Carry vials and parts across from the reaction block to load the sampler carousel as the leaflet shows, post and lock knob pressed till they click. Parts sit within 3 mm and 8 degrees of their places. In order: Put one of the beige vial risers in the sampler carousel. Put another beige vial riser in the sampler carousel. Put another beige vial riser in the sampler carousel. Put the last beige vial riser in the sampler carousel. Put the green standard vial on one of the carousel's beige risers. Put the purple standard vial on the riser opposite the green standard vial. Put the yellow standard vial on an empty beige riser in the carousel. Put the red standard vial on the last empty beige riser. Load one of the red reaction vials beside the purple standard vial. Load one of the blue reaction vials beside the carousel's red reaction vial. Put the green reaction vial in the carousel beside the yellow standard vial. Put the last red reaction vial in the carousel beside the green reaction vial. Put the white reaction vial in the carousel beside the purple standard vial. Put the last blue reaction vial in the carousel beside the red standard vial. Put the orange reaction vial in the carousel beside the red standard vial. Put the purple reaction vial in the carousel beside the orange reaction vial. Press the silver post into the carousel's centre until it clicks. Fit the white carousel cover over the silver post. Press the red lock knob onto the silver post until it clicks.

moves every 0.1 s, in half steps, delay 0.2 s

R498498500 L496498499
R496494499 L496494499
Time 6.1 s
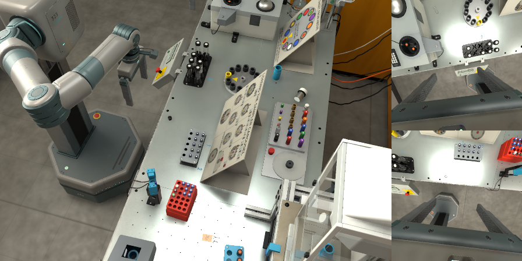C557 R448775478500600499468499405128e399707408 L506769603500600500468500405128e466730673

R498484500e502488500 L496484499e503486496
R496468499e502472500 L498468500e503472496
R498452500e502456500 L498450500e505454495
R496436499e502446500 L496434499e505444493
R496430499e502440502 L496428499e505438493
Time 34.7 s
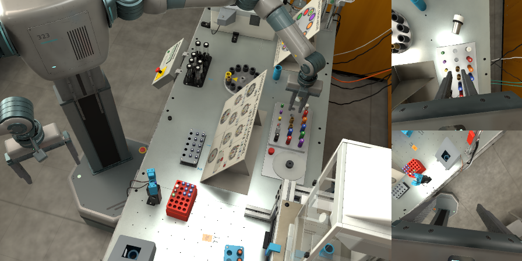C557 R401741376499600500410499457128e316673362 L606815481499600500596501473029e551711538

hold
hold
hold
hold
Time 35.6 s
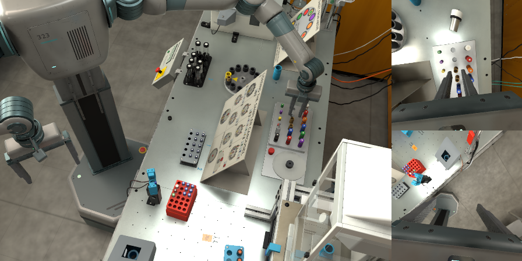C557 R400741376499600500410499457128e316673362 L606820480500600500596500473029e551714534

L494546499
L496534499
L496520501
hold
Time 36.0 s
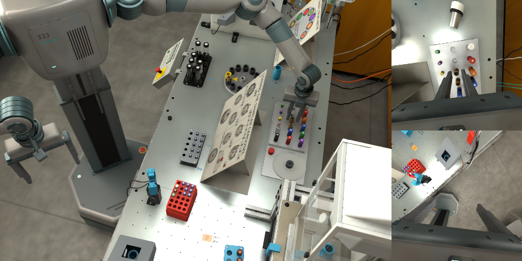C557 R401741376499600500410499457128e316673362 L606828480499600500596501473029e551717531

hold
L498498502500500500471
hold
hold
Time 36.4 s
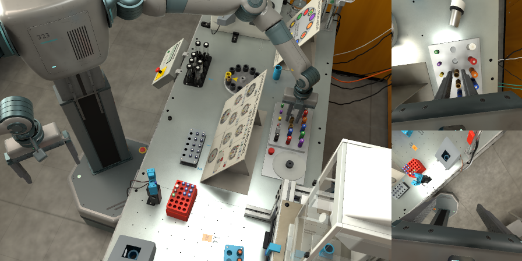C557 R400741377499600500410499457128e316673362 L606830480500600500596500473028e551719530

hold
L496496501
L496484501
L495470503
L497446504
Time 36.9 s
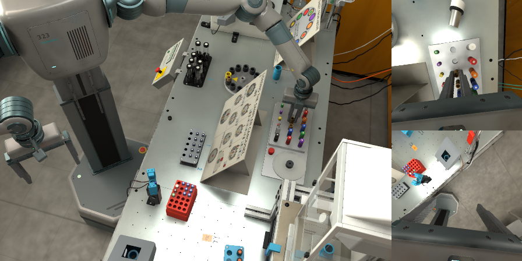C557 R400741376499600500410499457128e316673362 L606830480499600500596501473015e551719530

L497422504
L494396513
L486380526
L472388559
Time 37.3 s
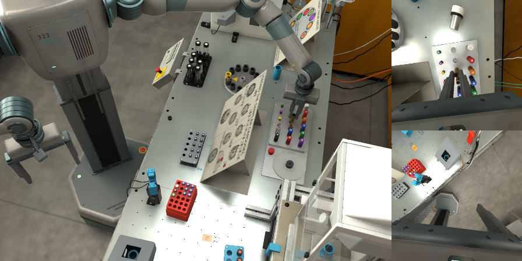C557 R401741376499600500410499457128e316673362 L606824480500600500596500473015e551716533

L458408589
L444438614
L436460629
L431476636
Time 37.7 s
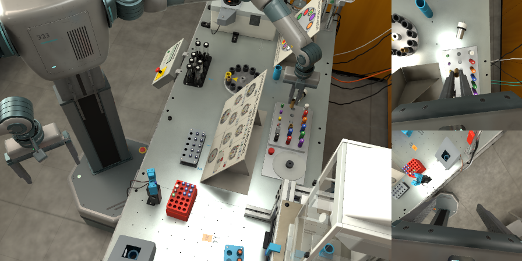C557 R400741376499600500410499457128e316673362 L602806489500600500596500473015e549708546

L431486638e442460617
L431494638e436462612
L431502638e436470602
L431508634
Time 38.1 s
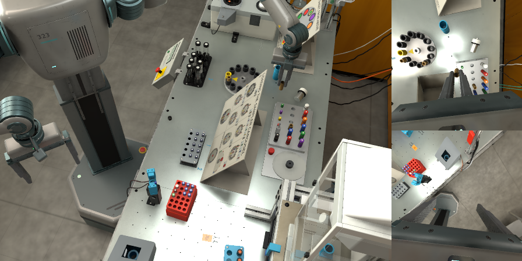C557 R400741377499600500410499457128e316673362 L593803510500600500596500473015e541701566

L432516630
L434526626
L437538619
L451548596e462488541
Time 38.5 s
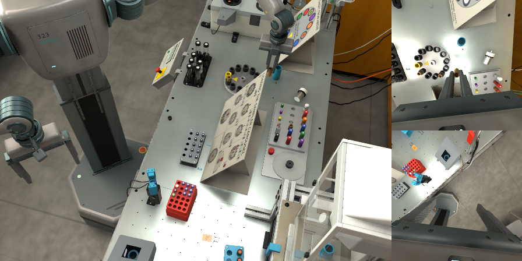C557 R400741377499600500410499457128e316673362 L583804530500600500596500473015e531695581

L464550570
L478542541
L489532521
hold
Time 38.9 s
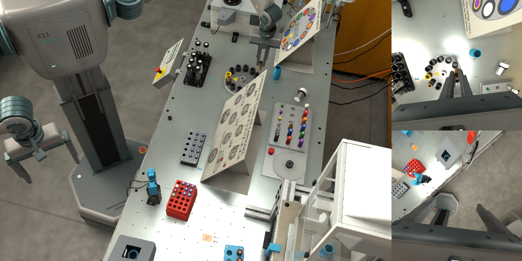C557 R400741377499600500410499457128e316673362 L576811544500600500596500473015e525692589

hold
L496500501
hold
hold
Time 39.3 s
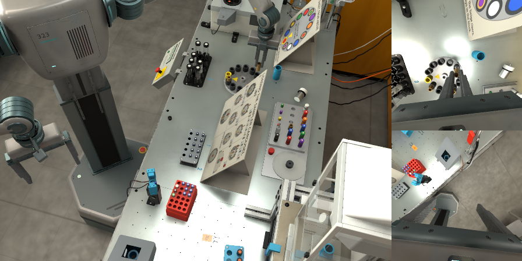C557 R401741376499600500410499457128e316673362 L575815546499600500596501473015e525693588

hold
L496510497
L497522495
L497530495
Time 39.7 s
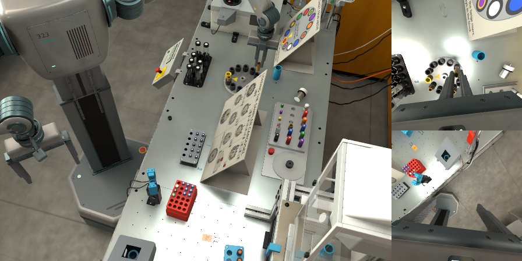C557 R400741377499600500410499457128e316673362 L575815546499600500596501473015e525693588

L498530498
L498530500
L496530499
L496532499
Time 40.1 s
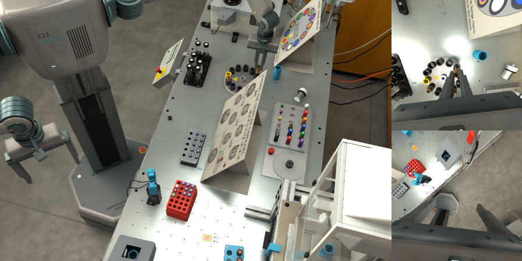C557 R400741376499600500410499457128e316673362 L575820545499600500596501473015e527694586

L496536499
L496534497
L496528497
L496518497
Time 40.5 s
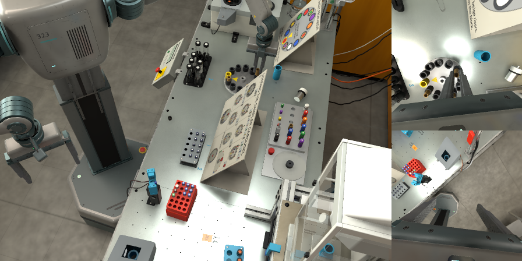C557 R400741377499600500410499457128e316673362 L575825545499600500596501473015e529696584

hold
hold
hold
hold
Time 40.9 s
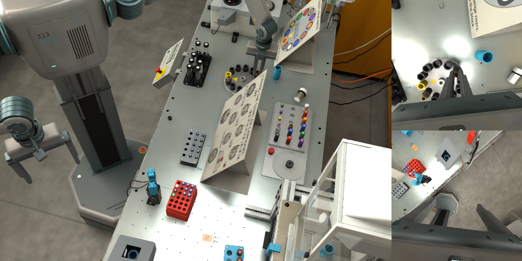C557 R401741376499600500410499457128e316673362 L575828545500600501596501473015e531697581

hold
L496500499498500500514
hold
hold
L498496502500500500500
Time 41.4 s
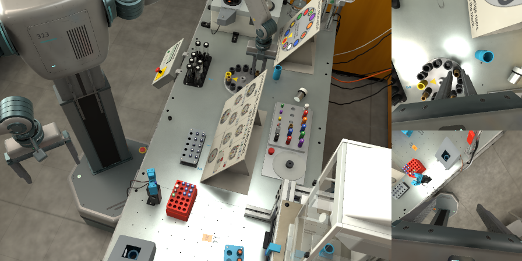C557 R400741376499600500410499457128e316673362 L575828545500600500596500473029e531697581

L498486502
L498470502e488496515
L501446496e478488525
L504420488e471482532
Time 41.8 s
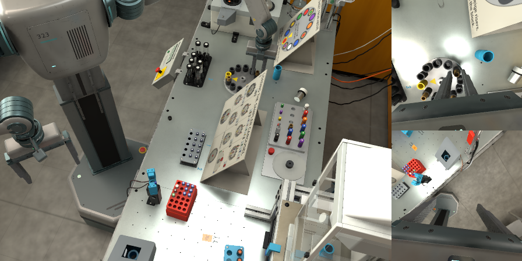C557 R400741376499600500410499457128e316673362 L575828545500600500596500473029e531697581

L514402470e479482523
L527396447e493490507
L539402421e512498485
L548414398e531512464
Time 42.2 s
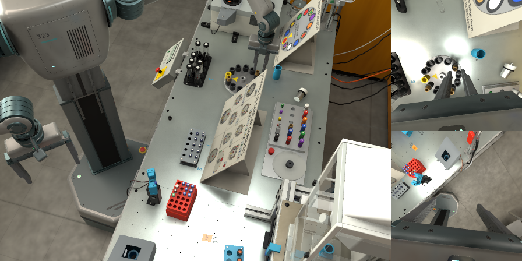C557 R400741377499600500410499457128e316673362 L576816543500600500596500473029e527695586

L552428382
L557438375
L558448369
L559460365
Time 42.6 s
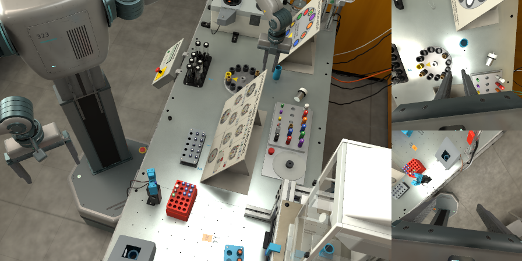C557 R400741376499600500410499457128e316673362 L584804527500600500596500473029e530695583

L555472360
L550482357
L545496359
L541512362
